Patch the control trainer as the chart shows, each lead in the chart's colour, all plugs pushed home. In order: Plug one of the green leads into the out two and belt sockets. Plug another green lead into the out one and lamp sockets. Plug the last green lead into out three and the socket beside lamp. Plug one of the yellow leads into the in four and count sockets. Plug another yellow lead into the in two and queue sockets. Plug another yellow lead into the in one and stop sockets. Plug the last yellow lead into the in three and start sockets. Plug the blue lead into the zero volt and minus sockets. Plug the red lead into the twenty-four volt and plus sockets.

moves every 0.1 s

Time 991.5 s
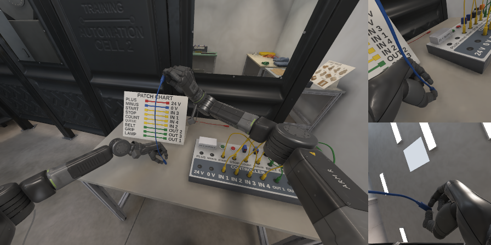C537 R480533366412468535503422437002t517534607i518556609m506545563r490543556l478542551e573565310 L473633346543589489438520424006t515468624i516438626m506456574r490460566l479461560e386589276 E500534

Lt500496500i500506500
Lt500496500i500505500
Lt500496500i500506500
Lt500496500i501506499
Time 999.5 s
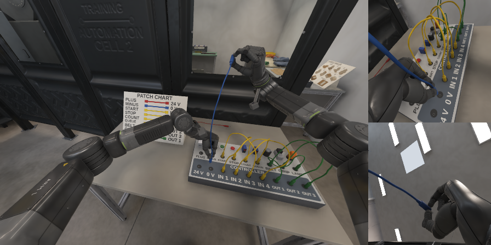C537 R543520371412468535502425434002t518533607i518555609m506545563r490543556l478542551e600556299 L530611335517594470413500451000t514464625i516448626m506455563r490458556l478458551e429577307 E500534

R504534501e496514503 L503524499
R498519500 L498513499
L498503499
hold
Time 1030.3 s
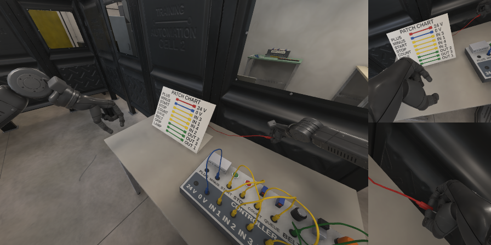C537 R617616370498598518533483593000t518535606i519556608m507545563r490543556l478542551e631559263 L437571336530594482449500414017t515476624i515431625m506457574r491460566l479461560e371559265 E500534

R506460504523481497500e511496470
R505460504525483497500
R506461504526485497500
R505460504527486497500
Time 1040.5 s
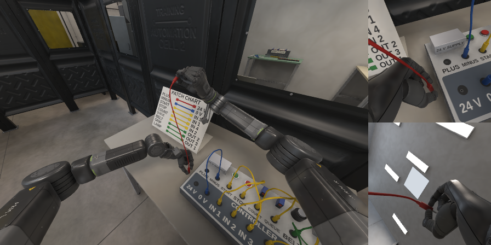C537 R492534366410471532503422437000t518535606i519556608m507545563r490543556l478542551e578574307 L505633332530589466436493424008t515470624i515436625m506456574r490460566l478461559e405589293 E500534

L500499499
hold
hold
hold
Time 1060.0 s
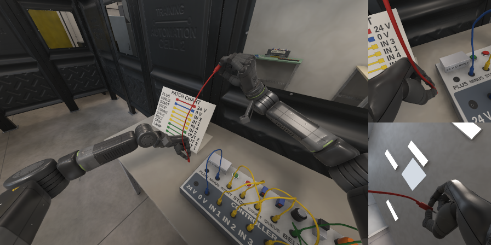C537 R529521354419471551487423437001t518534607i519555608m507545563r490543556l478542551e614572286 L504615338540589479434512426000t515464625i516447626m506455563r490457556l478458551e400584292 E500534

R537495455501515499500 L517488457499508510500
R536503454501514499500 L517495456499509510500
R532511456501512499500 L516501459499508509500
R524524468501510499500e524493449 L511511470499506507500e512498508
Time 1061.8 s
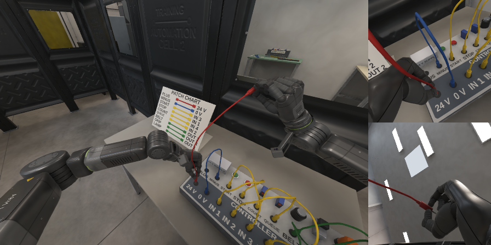C537 R548531334435472570470425442001t519534607i519555608m507545563r490543556l478542551e633571255 L512617317521594472423499436000t515464625i516447626m506455563r490457556l478458551e406581298 E500534

L499502499501499499500
L499504500502499498500
L498506499
L498505499
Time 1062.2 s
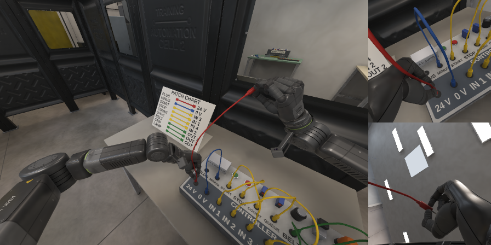C537 R548531334435472570470425442001t519534607i519555608m507545563r490543556l478542551e633571255 L512619318523594474424501435000t515464625i516447626m506455563r490457556l478458551e405583297 E500534

L499505499
L499505500
L499505500
L499505499
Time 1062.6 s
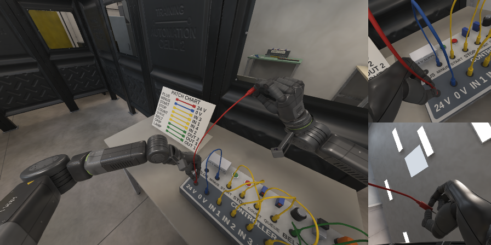C537 R548531334435472570470425442001t519534607i519555608m507545563r490543556l478542551e633571255 L512621318523594474424501435000t515464625i516447626m506455563r490457556l478458551e405584296 E500534

Rt500514494 L499504499
hold
hold
L498505499t502485495i503515494
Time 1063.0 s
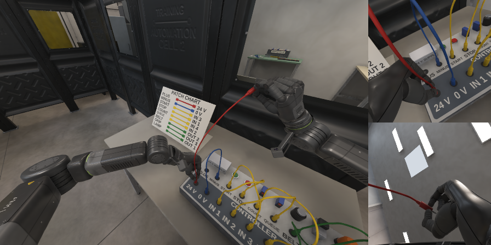C537 R548531334435472570470425442001t519534607i519555608m507545563r490543556l478542551e633571255 L512622318523594474424501435000t515464625i516447626m506455563r490457556l478458551e405584296 E500534

L497507498t502484495i503516494
L496510498
L497510498
L497512498i501517493
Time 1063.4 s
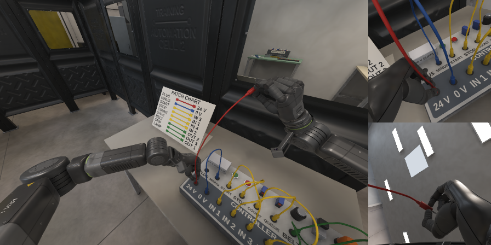C537 R548531334435472570470425442001t519534607i519555608m507545563r490543556l478542551e633571255 L512623318524594475424502435000t516463624i518447626m506455563r490457556l478458551e405585296 E500534

L497514498
L497515499
L498513499
hold
hold
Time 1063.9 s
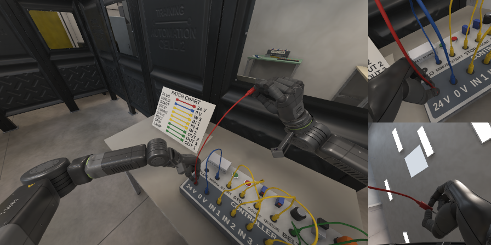C537 R548531334435472570470425442001t518534607i519555608m507545563r490543556l478542551e633571255 L512625318524594475424503435000t515463625i517447626m506455563r490457556l478458551e405586295 E500534

L497512498
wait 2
L498506499499502502500t501486495i502514494m500500501r500500501
L499501499499504502500t500495498i500504498m500501505r500501502l500501501
L500500500499505501500t500505499i499490500m500499507r500501505l501501504
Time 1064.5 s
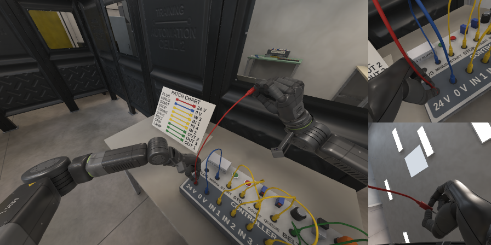C537 R548531334435472570470425442001t518534607i519555608m507545563r490543556l478542551e633571255 L512624318522594474422501437000t515464624i516446626m506456566r490457557l478459552e405586296 E500534

R498499500499500500500 L499498501500504500500t500509500i499486500m500501509r500502506l501502505
R496503500493499500500 L494489509500499500500t500510500i499487499r500501504l500501504
R493509501486497500500 L488477520500495500500t500507501i499493500m500501504r500500502
R492514503480496500500 L484469534500495500500t500502500r500500502l500500502
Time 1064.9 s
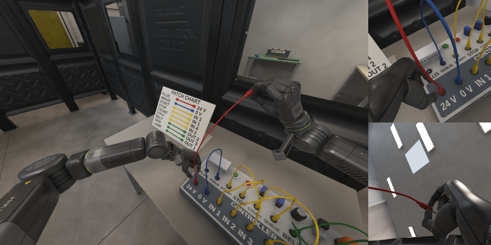C537 R547534335433480572471418450001t518534607i519555608m507545563r490543556l478542551e633570254 L509619323523594474423501436013t515473624i515433625m507457573r490459562l478460556e405583296 E500534

R491515504477495500500 L483467544501498500500i500501500
R491516505476495500500 L484465547503501500500t500499500r500500502
R491516505476495500500 L487461543507505499500r500500502l500500501e504478509
R490517504477496500500 L491454531513510497500e501478506
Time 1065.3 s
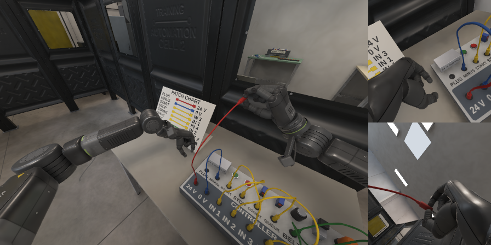C537 R544540337429500570473407473001t518534607i519555608m507545563r490543556l478542551e634569252 L504608338523595477422503437012t515473624i515434625m507456574r490459564l478460558e405576299 E500534

R489517503477496500500 L496449518519515496500r500501501
R488518502476495500500 L501448504523517496500r500501501l501500501
R488519502476495500500 L504449496524518496500
R488519502476495500500 L506450492525519495500l501501501
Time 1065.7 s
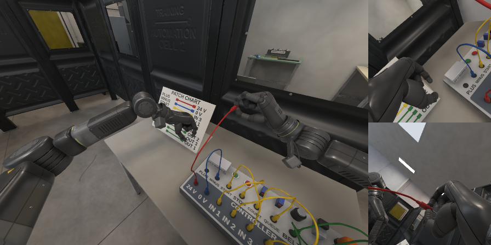C537 R539550338424524561474404505001t518534607i519555608m507545563r490543556l478542551e634568252 L504586343525597502410524462012t515473625i515434625m507456574r490460566l479460559e405569300 E500534

R488519502477496500500 L508451490524519495500
R487520502476495500500 L510452488524519495500
R487521501476495500500 L511453487524519495500e504487504
R486522501476495500500 L512454486524519495500
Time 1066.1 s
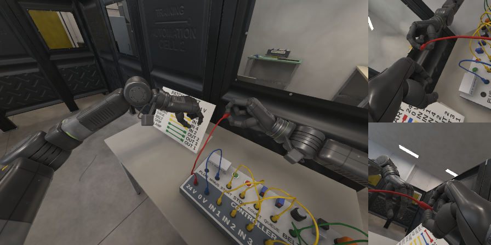C537 R535557339421539547473409530001t518534607i519555608m507545563r490543556l478542551e633566255 L508570340533592522407536492012t515473625i515434625m507456574r490460566l479461559e405565301 E500534

R486523500476496500500 L514458485524518495500
R485523500476496500500 L518472482523517496500
R485524500477495500500 L520491481520515496500
R485524500477495500500 L518511483513510497500
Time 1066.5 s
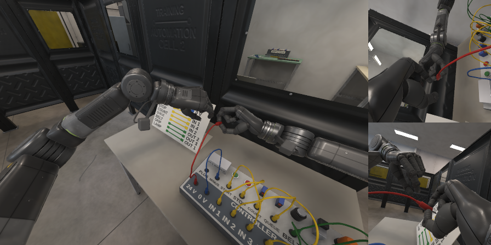C537 R529569338418551525470424558001t518534607i519555608m507545563r490543556l478542551e632560260 L517559334546579541411538527012t515473625i515434625m507456574r490460566l479461559e408564303 E500534

R485524500477495500500 L513521488
R486522499479496499500 L506518493
R488518499483497499500
R493510499490498499500
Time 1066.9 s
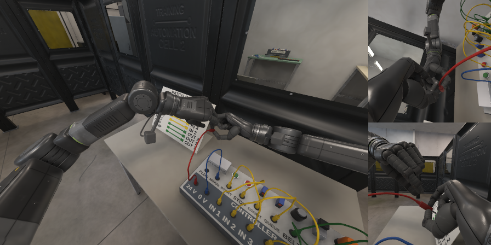C537 R524577338417556507467442574001t518534607i519555608m507545563r490543556l478542551e630552266 L520564332547577542412538530012t515473625i515434625m507456574r490460566l479461559e409569302 E500534

R496504498496499500500
hold
hold
hold
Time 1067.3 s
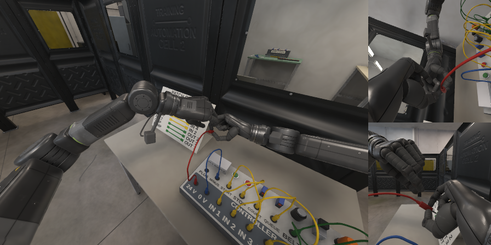C537 R524578337417556506466443575001t518534607i519555608m507545563r490543556l478542551e629552267 L520564332547577542412538530012t515473625i515434625m507456574r490460566l479461559e409569302 E500534

hold
hold
Rt499514494 L498499499
hold
hold
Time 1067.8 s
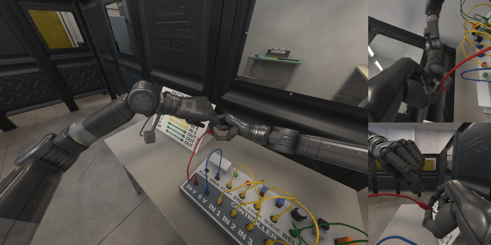C537 R524577337417556506466443575001t518534607i519555608m507545563r490543556l478542551e629551267 L519564332547577542412538530012t515473625i515434625m507456574r490460566l479461559e409569302 E500534

L499505500498504498500t500498500i500501500
L499510501497508497500t500496499i500502499
L500515500496508496500t501492498i501507498m500500499r500500498l500500499
L501515497497506497500t500499500i499500500m500500501r499500500l500500501
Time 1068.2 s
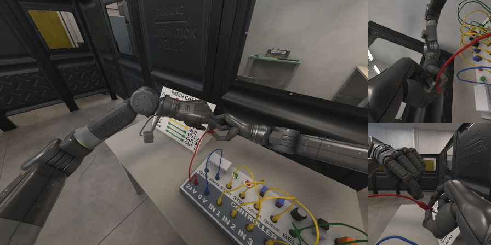C537 R524578337417556506466443575001t518534607i519555608m507545563r490543556l478542551e629552267 L520569332553577535416542535005t515467623i516438624m507456573r490460565l479461559e410573302 E500534

L502511496498504498500t500496499i500504499m500500499r500500499l500500499
Lt501492498i501507498m500500497r500500497l500500498
Lt500502501i500499501m500500501r500500501l501500500
Lt500501500i500498501m500500501r500500501l500500501
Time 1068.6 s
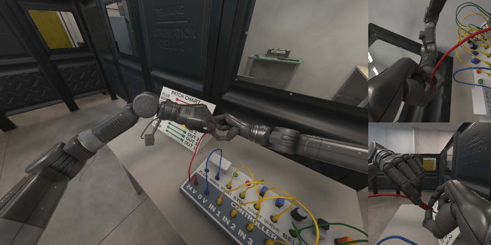C537 R524577337417556506466443575001t518534607i519555608m507545563r490543556l478542551e629551267 L521571331555577532418543537002t516465623i516440624m507457573r490460565l479461558e410577301 E500534

Lt499507502i499494502
L499498499501498501500t500498501i500501501m500500501r500500501
L501498498502495503500i500502501
L502497497502493504500t500495500i500504500
